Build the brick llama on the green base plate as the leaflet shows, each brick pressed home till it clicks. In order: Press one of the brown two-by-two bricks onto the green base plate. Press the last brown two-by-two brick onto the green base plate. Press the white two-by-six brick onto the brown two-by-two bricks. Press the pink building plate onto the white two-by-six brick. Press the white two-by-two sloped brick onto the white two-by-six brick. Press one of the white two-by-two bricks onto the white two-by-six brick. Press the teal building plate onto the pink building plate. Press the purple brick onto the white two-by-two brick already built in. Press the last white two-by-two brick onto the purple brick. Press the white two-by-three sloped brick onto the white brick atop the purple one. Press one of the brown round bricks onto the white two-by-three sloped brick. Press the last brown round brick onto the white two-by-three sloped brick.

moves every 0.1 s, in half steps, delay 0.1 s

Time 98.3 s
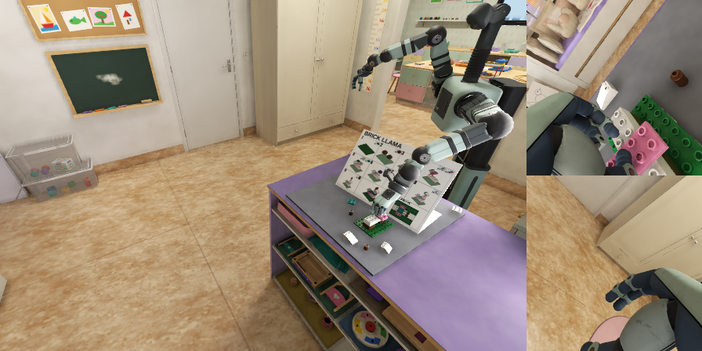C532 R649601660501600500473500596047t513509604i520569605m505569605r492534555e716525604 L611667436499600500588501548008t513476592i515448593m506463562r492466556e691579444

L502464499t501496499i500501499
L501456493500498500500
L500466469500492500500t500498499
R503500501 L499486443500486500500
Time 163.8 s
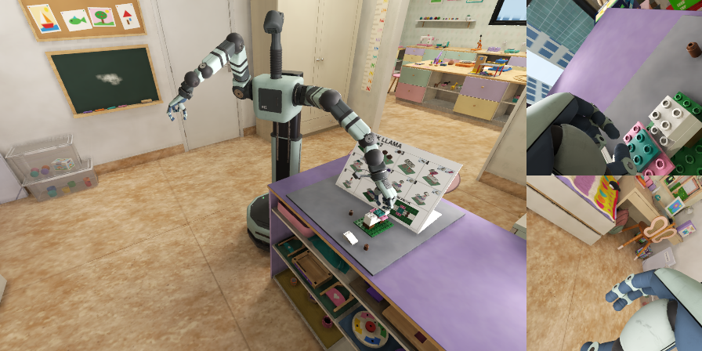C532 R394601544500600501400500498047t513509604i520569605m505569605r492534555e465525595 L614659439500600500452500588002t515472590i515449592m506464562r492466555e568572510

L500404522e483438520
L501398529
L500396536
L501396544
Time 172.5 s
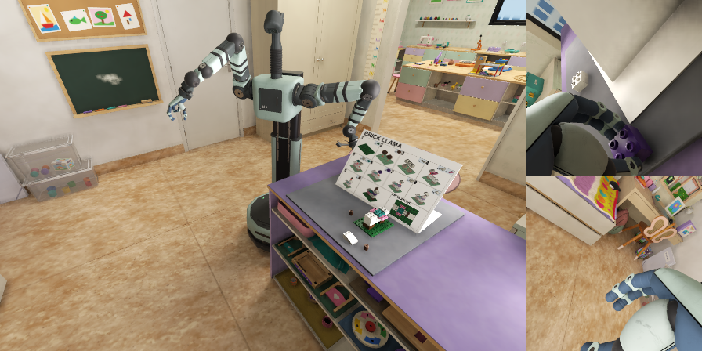C532 R394601544500600501400500498047t513509604i520569605m505569605r492534555e465525594 L626676542500600500438500579026t513481604i520442605m505442605r492466553e619572539

L501454502r500500498
L503440501r500500498
L504424498
L506410495500502500500t503475492i497514496r500500498
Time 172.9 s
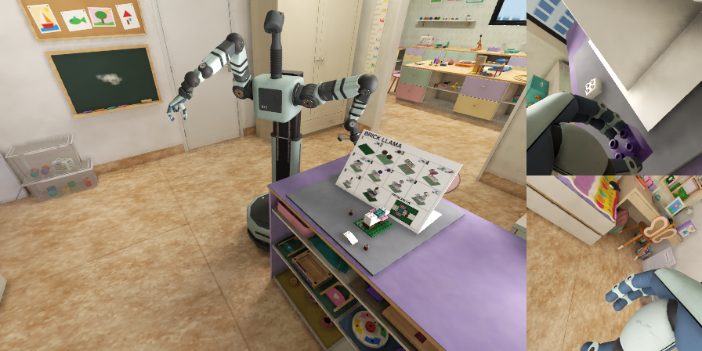C532 R394601544500600501400500498047t513509604i520569605m505569605r492534555e465525594 L627665542500600500438500579026t513481604i521442605m506442605r492466550e615565536

L509400491e422420482
L514394487500502500500e415408499
L517394485498502501500r500499498e411416504
L516394483500504500500e409436500
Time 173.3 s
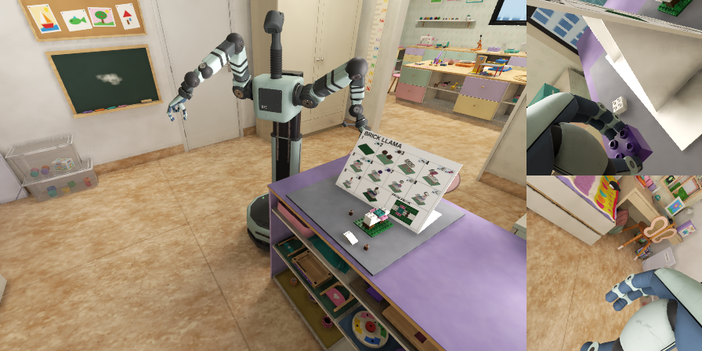C532 R394601544500600501400500498047t513509604i520569605m505569605r492534555e465526594 L630644539500600500440500580026t513481604i519442605m506442605r492466549e599547533

L516396479500504500500e409454496
L518396473500504500500e419464498
L517398467500504500500m499512496r499499500e427468507
L516400461500506500500e435460525
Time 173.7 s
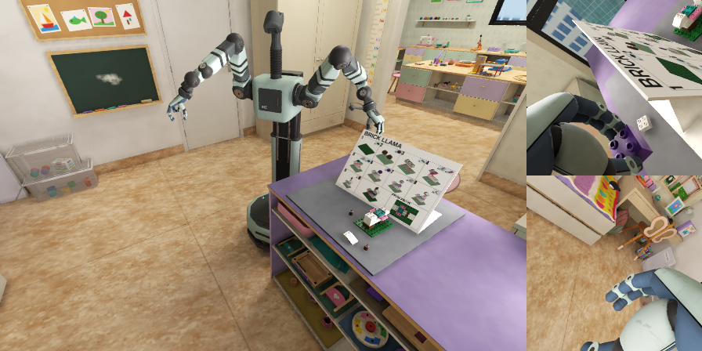C532 R394601544500600501400500498047t513509604i520569605m505569605r492534555e465526594 L633621533500600500442500581026t513481604i519442605m506442605r492465547e580536533

L514400460500506500500e443464533
L508400458498504501500e453476523
L499406449498506501500
L490416438500506500500
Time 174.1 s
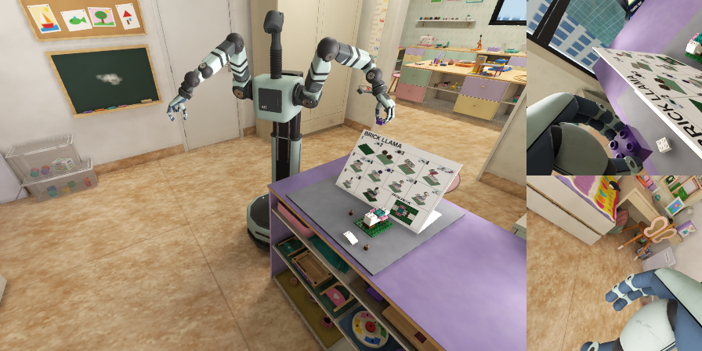C532 R394601544500600501400500498047t513509604i520569605m505569605r492534555e465526595 L636600523500600500445500584026t513481604i519442605m505442605r491464547e568529538

L480428427500506500500
L471442418499506498500
L463462411499508498500
L460486408498508501500
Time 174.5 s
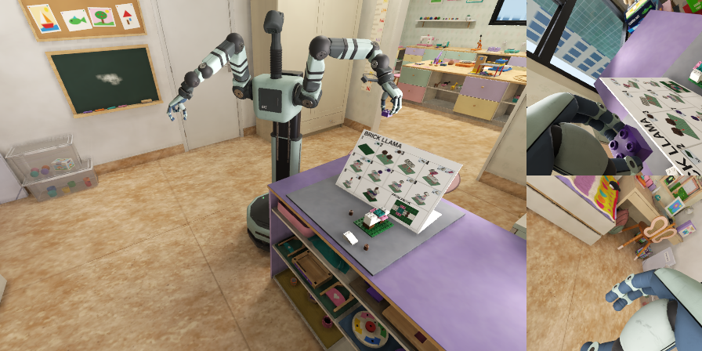C532 R394601544500600501400500498047t513509604i520569605m505569605r492534555e465525594 L630585504500600501450500587026t513481604i519442605m505442605r491464547e558528539

L460514410498506501500e477528467
L466536412e479538457
L472554416500502500500e484540454
L476564420498504501500e491542455
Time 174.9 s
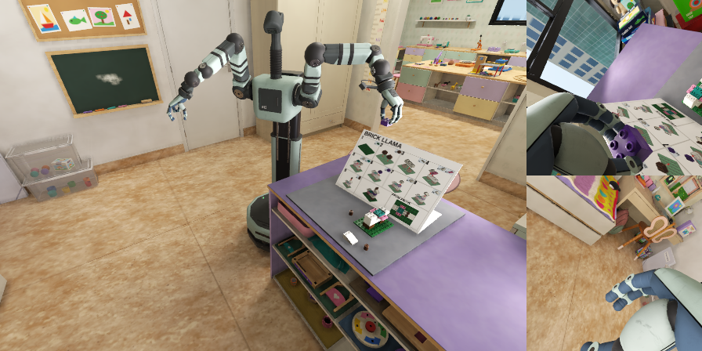C532 R394601544500600501400500498047t513509604i520569605m505569605r492534555e465525595 L622592484500600501453499588026t513481604i519442605m505442605r491464547e554535531

L476570425
L475572427
L475574430
L473574431499500498500
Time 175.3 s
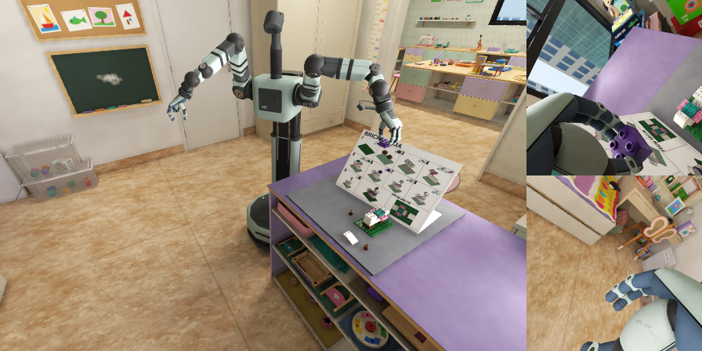C532 R394601544500600501400500498047t513509604i520569605m505569605r492534555e465525595 L618606469499600500454499589026t513481604i519442605m505442605r491464547e553542524

L473574431
L473572431
L470574430498498501500
L469574433e498564470
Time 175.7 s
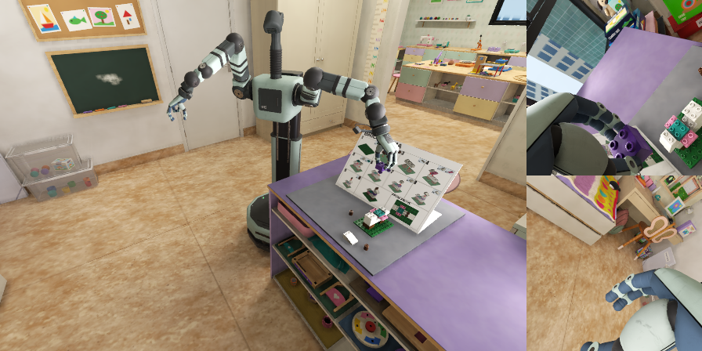C532 R394601544500600501400500498047t513509604i520569605m505569605r492534555e465525595 L612623453500600501454499589026t513481604i519442605m505442605r491464547e552553517

L474578437499498498500
L476582443499498498500
L478582451
L483578461498498501500
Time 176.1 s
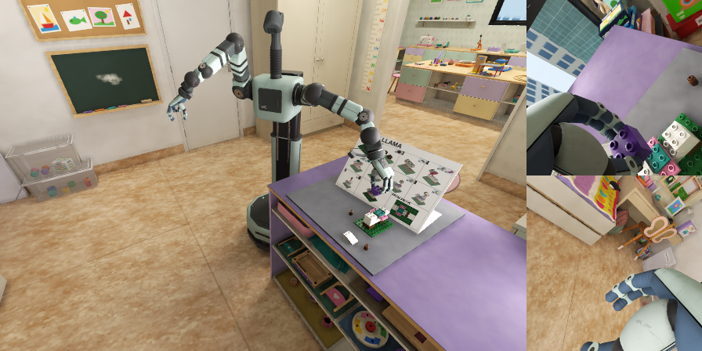C532 R394601544500600501400500498047t513509604i520569605m505569605r492534555e465525595 L606641439500600501452499588026t513481604i519442605m505442605r491464547e553567511

L488566475
L492556484
L496540493
L496526497
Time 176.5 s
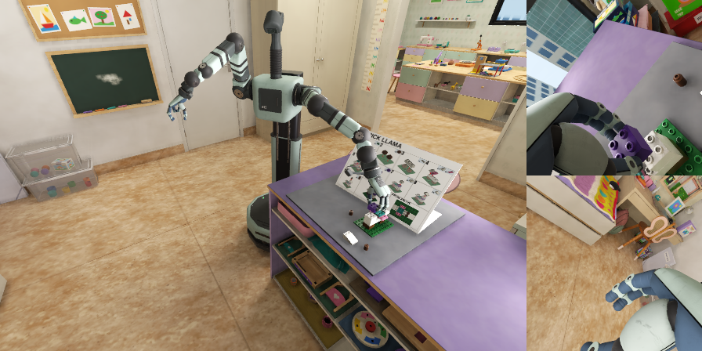C532 R394601544500600501400500498047t513509604i520569605m505569605r492534555e465525595 L604655433499600500451499587026t513481604i519442605m505442605r491464547e556578508

L498512501
L499502503
hold
hold
L497498504
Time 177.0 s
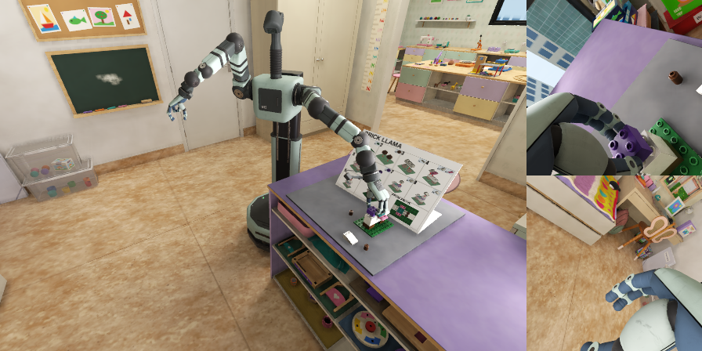C532 R394601544500600501400500498047t513509604i520569605m505569605r492534555e465525595 L604658433499600500452500588026t513481604i519442605m505442605r491464547e557581508

L496500502497502499500t501474492i499514496
L496500500
L496500502500502500500
hold
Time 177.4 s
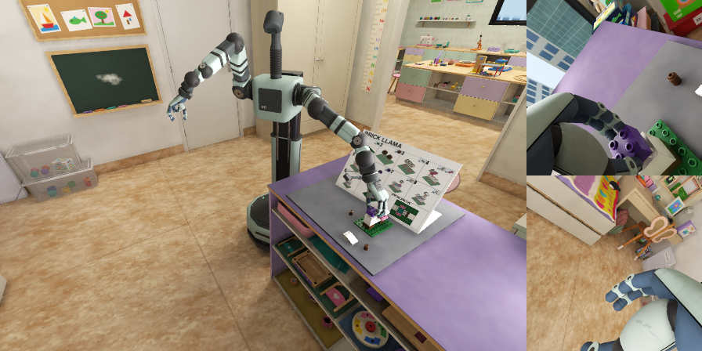C532 R394601544500600501400500498047t513509604i520569605m505569605r492534555e465525595 L603658432500600499453501588026t512481605i520443605m505442605r491464547e557581508

hold
hold
L500500504498496501500
L500504504498494501500
L499504503
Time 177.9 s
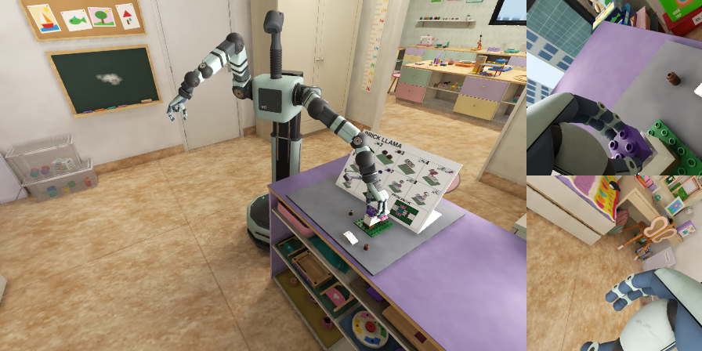C532 R394601544500600501400500498047t513509604i520569605m505569605r492534555e465525595 L603659433499600499451501587026t512481605i520443605m505442605r491464547e557581508

L501504502500498500500
L502504504
L500508504
L500512504
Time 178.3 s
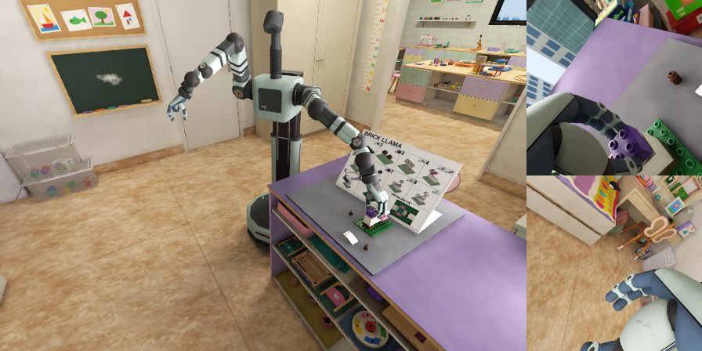C532 R394601544500600501400500498047t513509604i520569605m505569605r492534555e465525595 L603660432499600499450501587026t512481605i520443605m505442605r491464547e557582508

L500516504t503474491
L499522503
L499526503
L500526504
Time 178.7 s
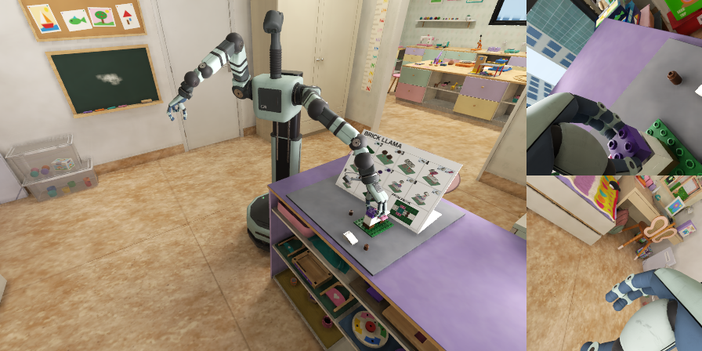C532 R393601545500600500400500498047t513509604i520569605m505569605r492534555e465525594 L603660432500600498450502587025t512481604i520443605m505442605r491464547e558583508

L500526504
L500522504
L500516504
L499510503
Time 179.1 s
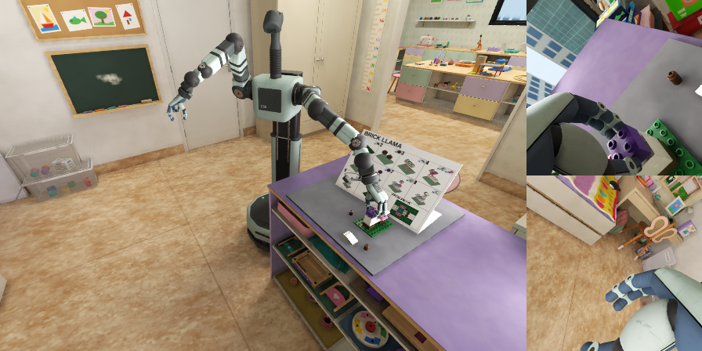C532 R393601545500600500400500498047t513509604i520569605m505569605r492534555e465525594 L603660432500600498450502587025t512481604i520443605m505442605r491464547e558583508

L499506503
L499506503
hold
hold
L499500503e499510498
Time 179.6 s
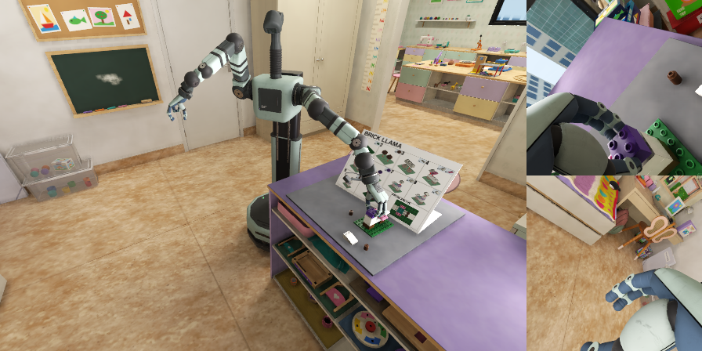C532 R394601544500600501400500498047t513509604i520569605m505569605r492534555e465525595 L603660432499600499450501587026t512481604i520443605m505442605r491464547e557582508

L500494504
L499494503
L499496503498500501500
L499496503
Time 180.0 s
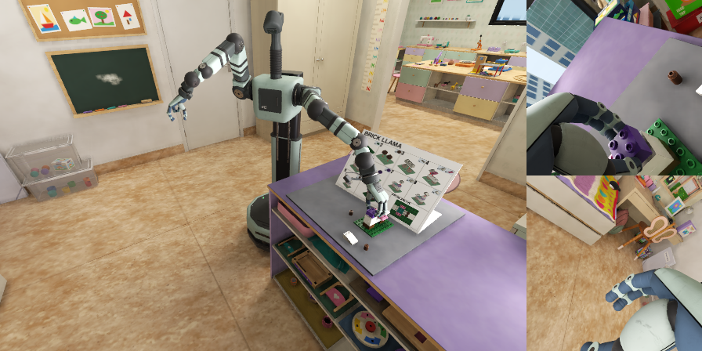C532 R394601544500600501400500498047t513509604i520569605m505569605r492534555e465525595 L603660432499600499450500587026t512481604i520443605m505442605r491464547e557583508

hold
hold
hold
L497496504
L497496504499500498500
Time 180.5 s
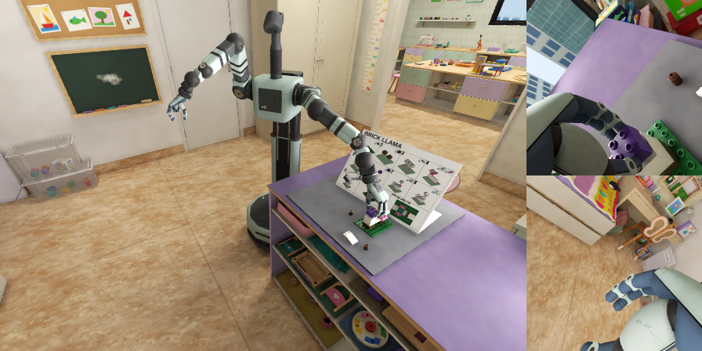C532 R394601544500600501400500498047t513509604i520569605m505569605r492534555e465525595 L603659432499600498450501587026t512481604i520443605m505442605r491464547e557583508

L497498504
L498502505
L499506503
L499508503
